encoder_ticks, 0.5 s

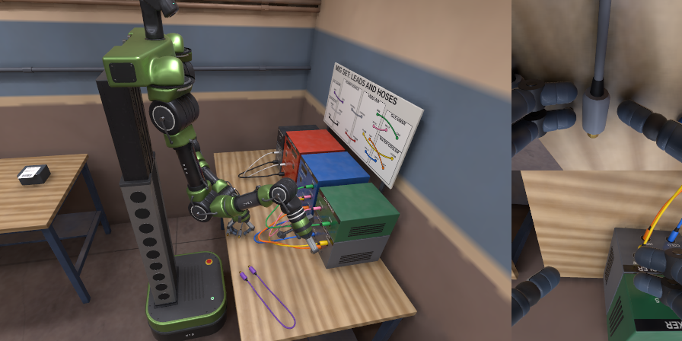R joints 34 7 119 -16 -84 -130, 496 -489 311, 36 7 -93, -18 98 0, 59, tips 0 -39 137, 12 38 138, -12 37 138. L joints -58 -3 79 -26 -42 -125, 318 -128 2, -6 -15 -99, 94 -35 0, 30, tips 0 24 129, 12 -23 131, -12 -23 131. Torso joints 754. Base. Camera 144 -1079 1061, 20 80 -56, 98 -21 4
2430,2131,3398,1871,1093,568,59,0,-39,137,12,38,138,-12,37,138,1390,2016,2951,1752,1573,622,30,0,24,129,12,-23,131,-12,-23,131,754,0,0,2048

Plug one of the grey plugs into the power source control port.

2430,2132,3397,1871,1093,569,59,0,-39,137,12,38,138,-12,37,138,1391,2016,2949,1751,1574,622,31,0,24,130,12,-23,131,-12,-23,131,754,0,0,2048
